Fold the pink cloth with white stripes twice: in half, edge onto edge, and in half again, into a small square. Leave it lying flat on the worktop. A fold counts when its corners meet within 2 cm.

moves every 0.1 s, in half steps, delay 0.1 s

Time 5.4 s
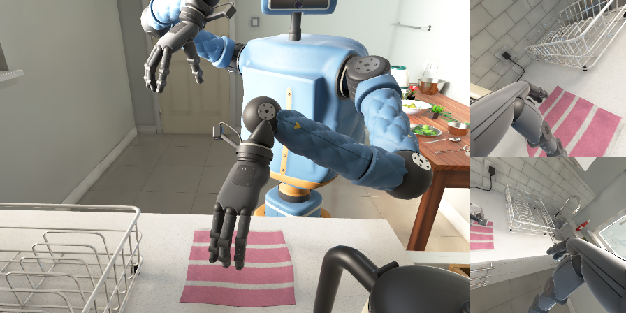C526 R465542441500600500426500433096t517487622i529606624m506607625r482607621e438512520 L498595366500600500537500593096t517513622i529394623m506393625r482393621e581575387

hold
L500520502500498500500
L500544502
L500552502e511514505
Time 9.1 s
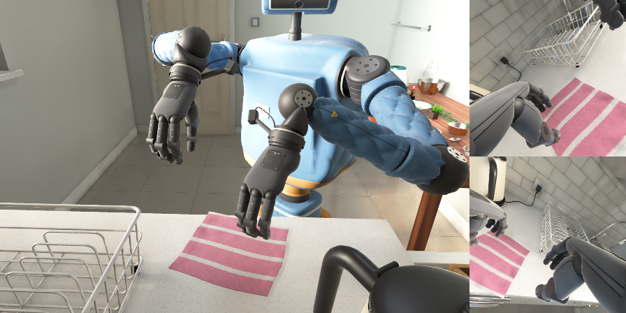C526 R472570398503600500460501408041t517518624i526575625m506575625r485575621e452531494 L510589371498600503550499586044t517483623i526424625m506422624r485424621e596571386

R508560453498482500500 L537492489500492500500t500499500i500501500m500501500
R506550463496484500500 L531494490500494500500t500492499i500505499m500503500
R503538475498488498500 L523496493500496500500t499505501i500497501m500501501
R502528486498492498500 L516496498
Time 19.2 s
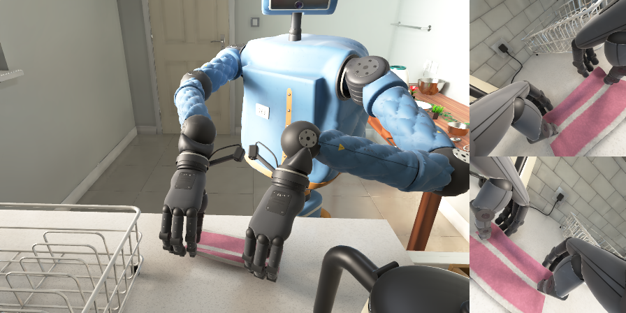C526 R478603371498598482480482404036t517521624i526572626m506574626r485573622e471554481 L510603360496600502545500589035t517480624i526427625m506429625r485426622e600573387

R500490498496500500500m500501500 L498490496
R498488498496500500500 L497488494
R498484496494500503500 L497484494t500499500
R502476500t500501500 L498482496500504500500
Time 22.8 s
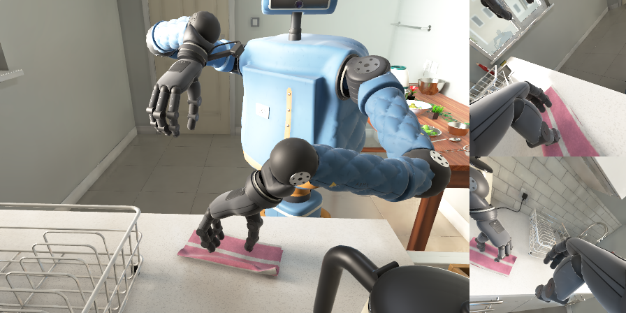C526 R471558408497599489450488414044t517516624i526577625m506578625r485578621e445524503 L498603372500600500593500464045t517484624i526422625m506423625r485422621e588574386

L500510504
L500504502
hold
Li500501500
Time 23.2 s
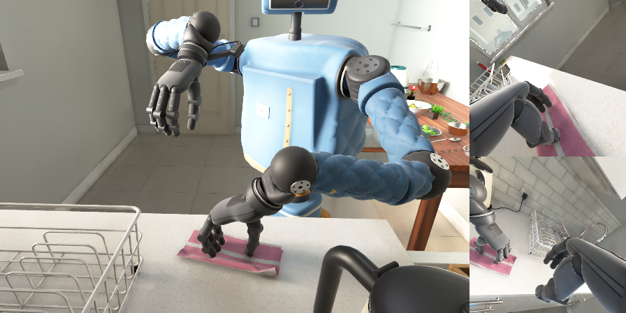C526 R471557408497599488450488414044t517516624i526577625m506578625r485578621e445524503 L498606372500600500593500464045t517484624i526422625m506423625r485422621e589575387

hold
Lt500497500i500503500m500503500r500503500
Lt500495500i500505500m500505500r500505500
Lm500505500r500505500
Lt500495500i500505500m500505500r500505500
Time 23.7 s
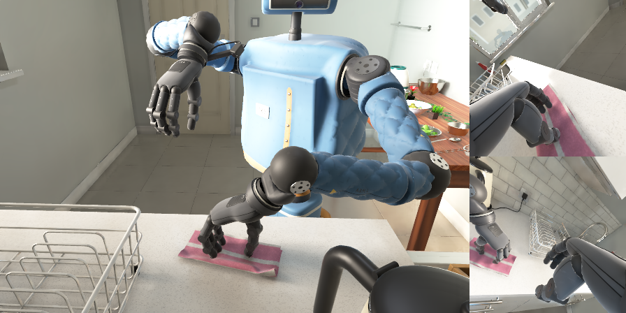C526 R471558408497599488450488414044t517516624i526577625m506578625r485578621e445524503 L498606372500600500593500464039t517482624i526425625m506426625r485426621e589575387

Lt500496500i500505500m500505500r500505500
Lt500496500i500505500m500505500r500505500
Lt500496500i500505500m500505500r500505500
Lt500495500i500505500m500505500r500506500
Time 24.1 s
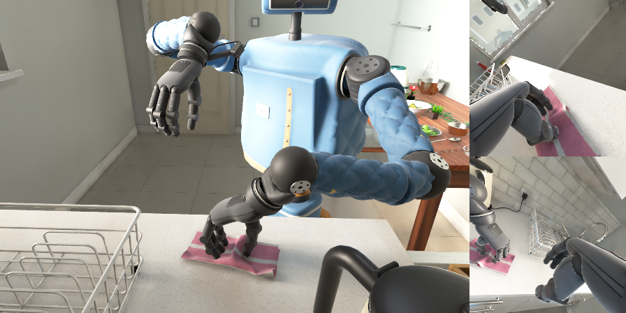C526 R471558408497599488450488414044t517516624i526577625m506578625r485578621e445524503 L498606372500600500593500464030t517478624i526431625m506432625r486432621e588575387

Lt500495500i500505500m500505500r500506500
Lt500495500i499505500m500505500r500506500
Lt500495500i499505500m500505500r501506500
Lt500494500i499505500m500505500r501506500
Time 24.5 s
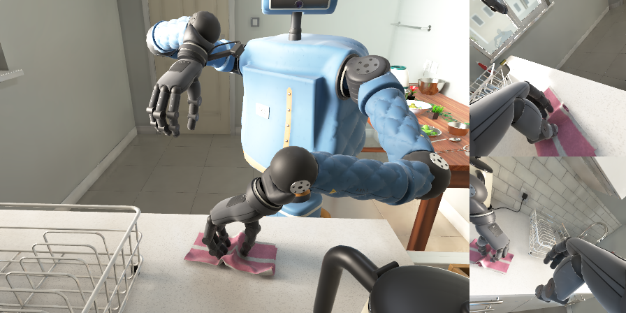C526 R471558408497599488450488414044t517516624i526577625m506578625r485578621e445524503 L498606372500600500593500464020t517474624i525436625m506438625r486439621e588575387

Lt500494500i499506500m500505500r501506500
Lt500494500i499506500m500505500r501506500
Lt500493500i499506500m500505500r501506500
Lt500493500i499507500m500505500r501506499
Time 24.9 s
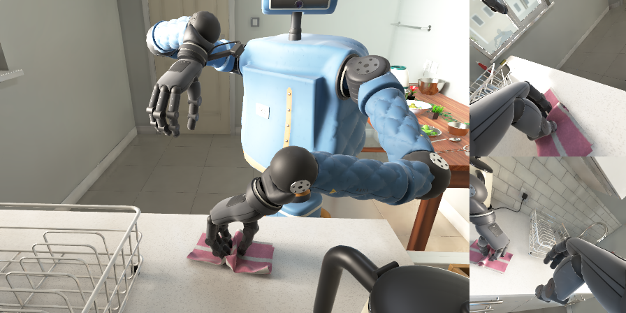C526 R471558408497599488450488414044t517516624i526577625m506578625r485578621e445524503 L498606372500600500593500464008t516468624i524443625m506444625r487446621e588575387

Lt501494500i499507500m500506500r500506499
Lt501493499i499507498m500506499
Lt501493499m500505499
Lt501493498m500502499
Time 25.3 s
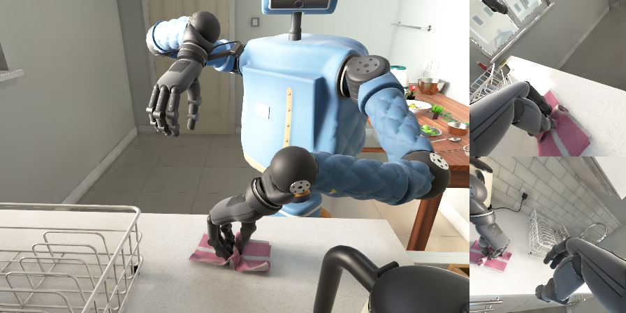C526 R471558408497599488450488414044t517516624i526577625m506578625r485578621e445524503 L498606372499600500593500464000t516464624i524448625m506450625r487452621e588575387

Lt502482494i499510496m500505497
Lt504473489i499516494m500508496
Lt504470486i498518492m500509495
L502500504500500498500
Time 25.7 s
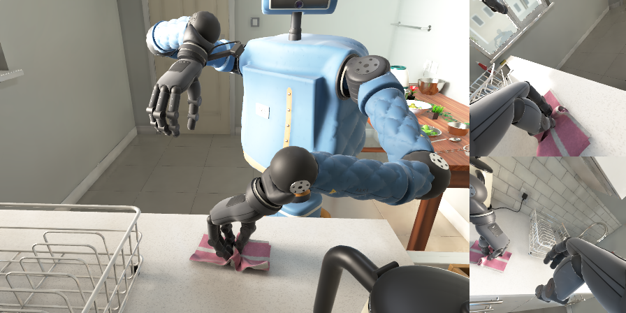C526 R471558408497599488450488414044t517516624i526577625m506578625r485578621e445524503 L498606372500600500593500464000t516463624i524449625m506450625r487453621e588575387

L502494504500500496500i499518492
L500488504497500492500
L499480504497500488500
L499470504494500485500e473474491
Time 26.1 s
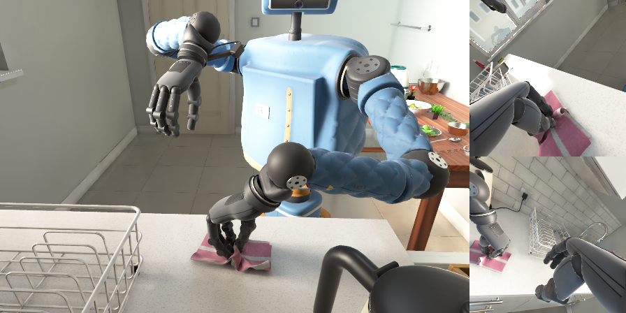C526 R471558408497599489450488414044t517516624i526577625m506578625r485578621e445524503 L498605372504600499593496464000t516462624i524449625m506450625r487453621e587574387

L500466502492500481500
L500466502491500477500
L500468504493500475500
L504468501491500473500
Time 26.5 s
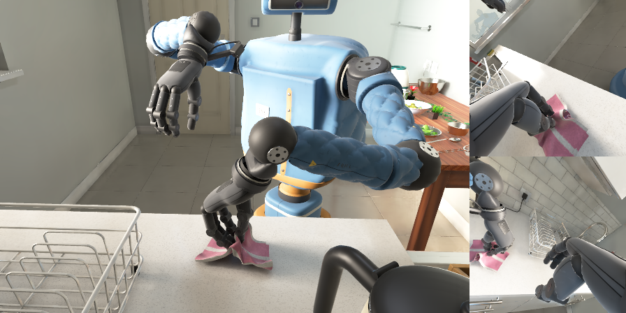C526 R471557408497599488450488414044t517516624i526577625m506578625r485578621e445524503 L498598372519598493591480465000t516462624i524449625m506450625r487453621e581568385

L506468501491500473500
L506470501490500471500
L508472501490500469500
L510474501488500469500
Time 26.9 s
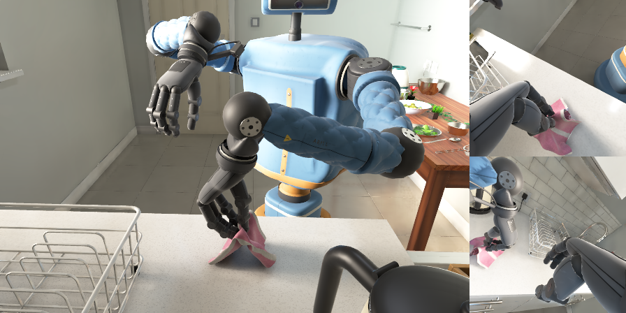C526 R471557408497599488450488414044t517516624i526577625m506578625r485578621e445524503 L500592371540591487585458467000t516462624i524449625m506450625r487453621e572561385

L514476498488500467500e458460505
L516478498488502467500e462452505
L518480498488502467500e463456507
L520482498488500465500e465458510
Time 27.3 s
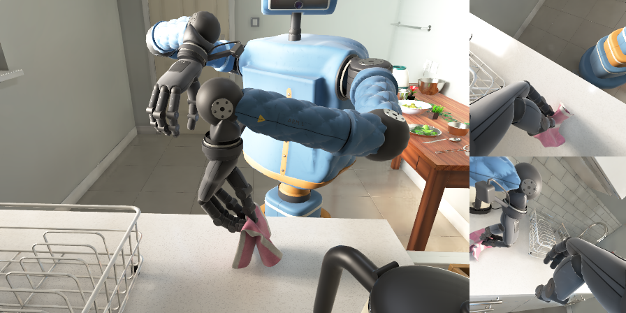C526 R471558408497599489450488414044t517516624i526577625m506578625r485578621e445524503 L504587370560577480571436471000t516462624i524449625m506450625r487453621e564553385

L522486495488500465500e463458511
L522490495488500467500e469466512
L520494498488500471500e471476512
L516494500491500477500e475480511
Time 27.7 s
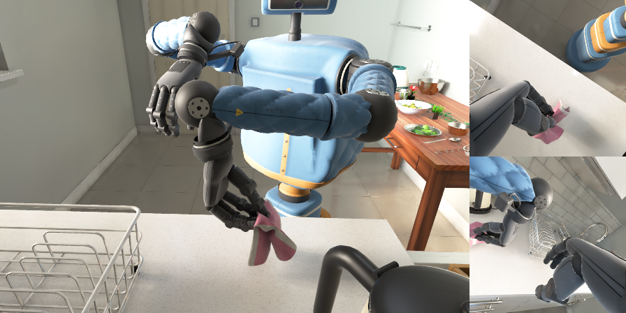C526 R471558408497599489450488414044t517516624i526577625m506578625r485578621e445524503 L509584368578557474552418478000t516462624i524449625m506450625r487453621e558545387

L512496501494500483500e481480510
L508496501497500490500
hold
L500498502
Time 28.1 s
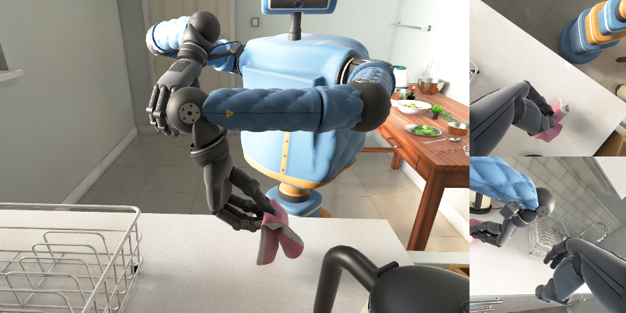C526 R471558408497599488450488414044t517516624i526577625m506578625r485578621e445524503 L512584367584547472543412481000t516462624i524449625m506450625r487453621e555540388

hold
L500498504
hold
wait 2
L493500507500500502500
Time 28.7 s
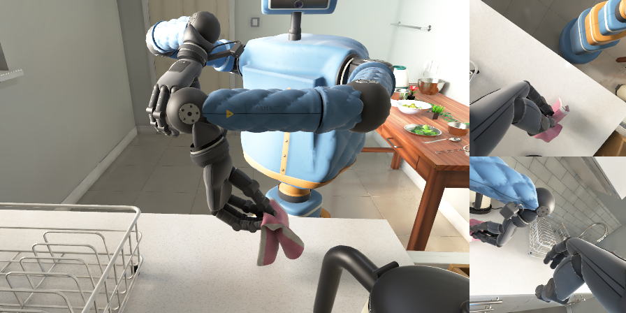C526 R471558408497599488450488414044t517516624i526577625m506578625r485578621e445524503 L512584367584547472543412481000t516462624i524449625m506450625r487453621e555541389

L485504510500500504500e485494508
L477508511503500510500e485488508
L473512511504500514500e489490507
L471516514506500517500e493494505
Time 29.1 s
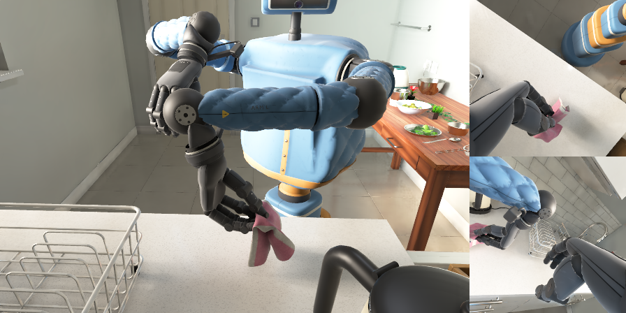C526 R471558408497599488450488414044t517516624i526577625m506578625r485578621e445524503 L508586369581552473548415479000t516462624i524449625m506450625r487453621e553539389

L471520514506500519500
L471522514507500521500
L473524513507500523500
L473524513507500525500
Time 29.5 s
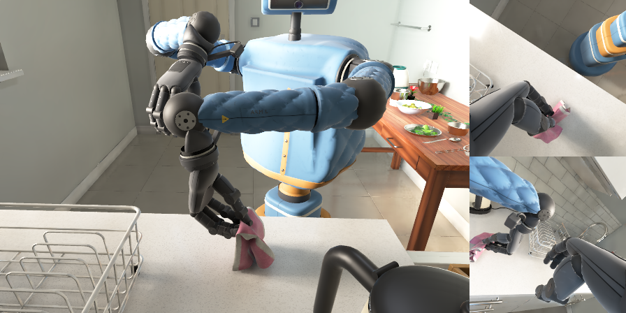C526 R471558408497599488450488414044t517516624i526577625m506578625r485578621e445524503 L501591371572564476560424475000t516462624i524449625m506450625r487453621e553540389

L473524513509500527500
L475524513509500527500
L475524511509500527500
L475522513507500527500
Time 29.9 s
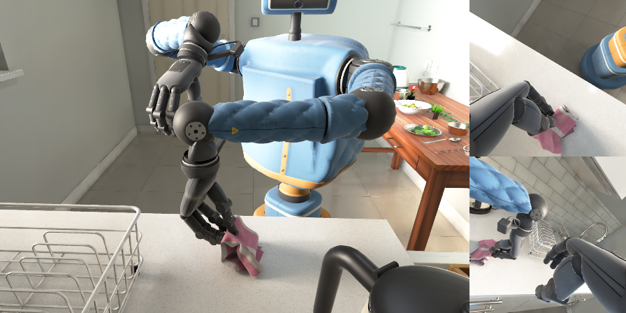C526 R471558408497599488450488414044t517516624i526577625m506578625r485578621e445524503 L494598373558579480573439471000t516462624i524449625m506450625r487453621e557544387

L477518511507500525500
L481514510507500521500
L487510510506500515500
L493502507503500510500
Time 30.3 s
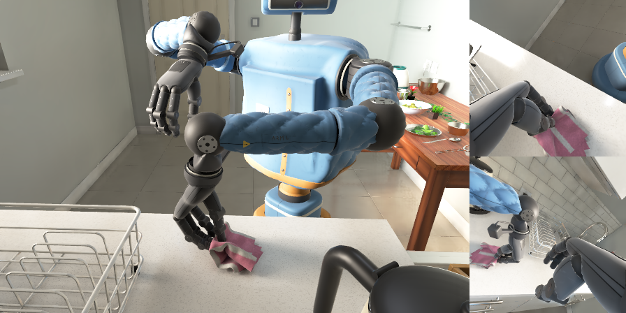C526 R471558408497599488450488414044t517516624i526577625m506578625r485578621e445524503 L489603375544589485583454468000t516462624i524449625m506450625r487453621e562548386

hold
L500498502
hold
L502496502
L506490501
